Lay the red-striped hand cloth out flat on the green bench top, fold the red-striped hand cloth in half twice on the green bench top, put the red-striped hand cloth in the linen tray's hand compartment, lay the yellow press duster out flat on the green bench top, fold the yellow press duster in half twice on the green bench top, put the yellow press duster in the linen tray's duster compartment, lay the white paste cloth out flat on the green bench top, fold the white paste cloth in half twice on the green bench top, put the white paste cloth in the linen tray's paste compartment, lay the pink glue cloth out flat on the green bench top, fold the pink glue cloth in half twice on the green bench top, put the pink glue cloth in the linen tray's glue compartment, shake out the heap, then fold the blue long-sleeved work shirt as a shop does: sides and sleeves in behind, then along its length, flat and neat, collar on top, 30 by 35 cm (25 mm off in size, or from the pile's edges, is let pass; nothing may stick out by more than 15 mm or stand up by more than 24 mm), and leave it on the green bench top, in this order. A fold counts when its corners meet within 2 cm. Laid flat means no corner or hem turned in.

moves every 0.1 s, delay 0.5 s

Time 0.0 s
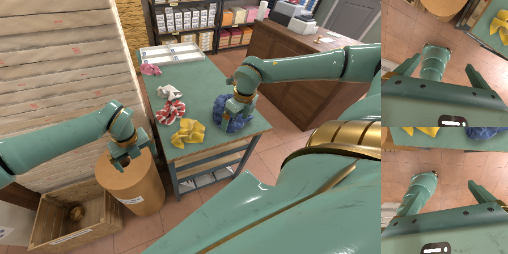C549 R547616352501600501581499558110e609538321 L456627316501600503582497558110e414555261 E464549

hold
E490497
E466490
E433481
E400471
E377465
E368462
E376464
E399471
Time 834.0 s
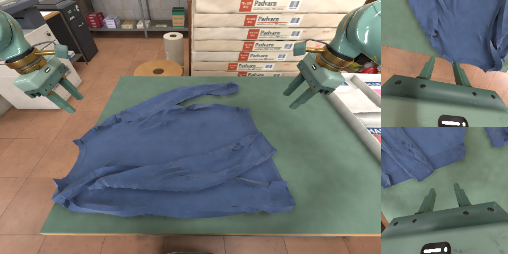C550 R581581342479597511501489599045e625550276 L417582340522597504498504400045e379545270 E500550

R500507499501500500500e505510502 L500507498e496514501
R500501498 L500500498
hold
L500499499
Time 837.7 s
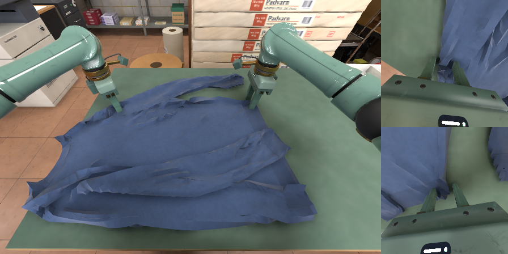C550 R559599360494600501500499600034e595553296 L437600357507600501553497415037e402550290 E500550

R500502496 L502504496
R500503497500500500494 L501504496500500500494
R500503496 L502503496
R500503496500500500497 L501504497500500501496
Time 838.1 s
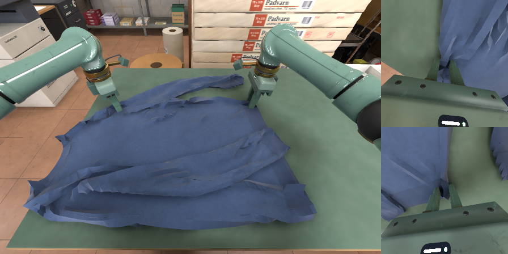C550 R559599359494600501501499600022e596553296 L438600356508600501553497415024e401550290 E500550

R500503496 L502504496
R500503496499500500495 L502504496499500500500
R500502495 L502503496
R500502495 L502503497
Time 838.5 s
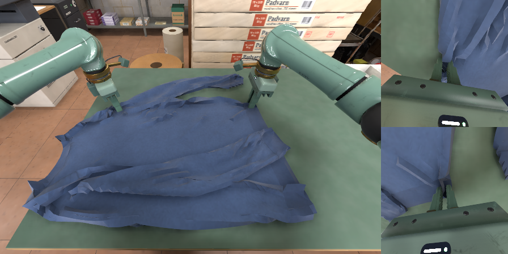C550 R559599357494600501501499600010e598553295 L438600355508600502553497415012e400550289 E500550

L502503497
hold
hold
hold
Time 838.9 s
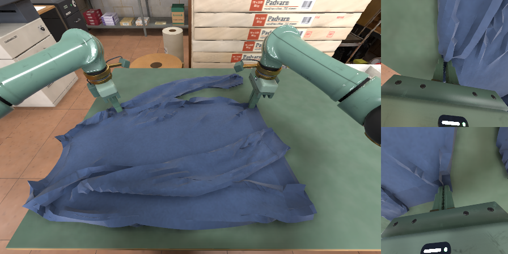C550 R560599356495600501501499600002e599553295 L439600354507600502553498415008e400550289 E500550

hold
R501496498501500501500 L499498498502502500500
R502490497502500502500 L498493497503503500500
R503485496503500503500 L497488496504504499500
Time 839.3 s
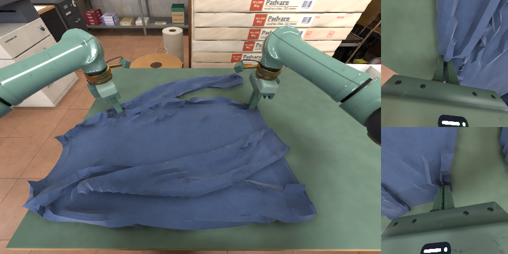C550 R559599355495600501501499600002e600553294 L440600353507600501553497415008e400550289 E500550

R503484496503500503500 L497486496504504499495
R502484497503500502500 L497487496504504500500
R502485496503500502500 L497487496504504500500
R502487493503499502500 L497488494503505500500
R502489489504499502500 L497490491503506500500
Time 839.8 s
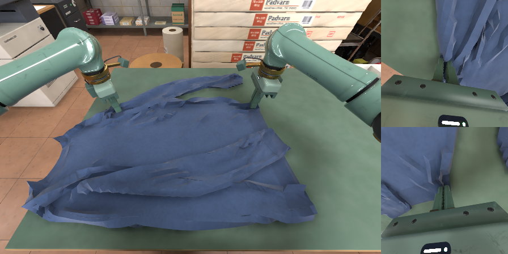C550 R560596354493600503501497600002e602553293 L439598352507600504551500414007e398550287 E500550

R501490487504500501500 L497492491503506500500
R502491487503500501500 L497493491504506500500
R502491487503500501500 L498492491504506500500
R502491487503500501500 L499492490503506500500
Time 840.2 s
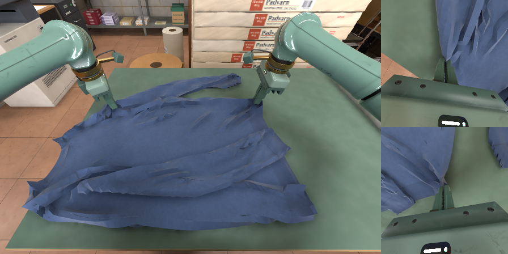C550 R561590352489599508501492600002e606551291 L438592351508599510545505411004e394548285 E500550

R503491487503500501500 L498492490503506500500
R503492487503500502500 L498493490504506500500
R502495486503499502500 L498496489504506500500
R501498485503499501500 L499499488503506500500
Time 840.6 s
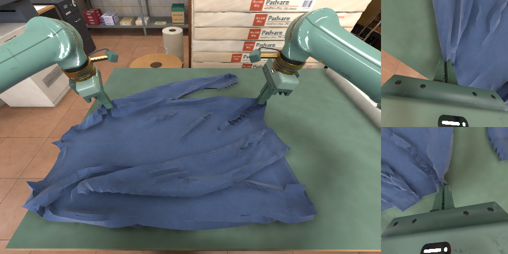C550 R562586347488598513501487599002e612550287 L437589347509599514537510408004e390548281 E500550

R501499484503500501500 L499500487503506500500
R500499484503500502500 L499500487503506499500
R500499484503499502500 L499499487504506499500
R501500484503499501500 L499499486504506499500
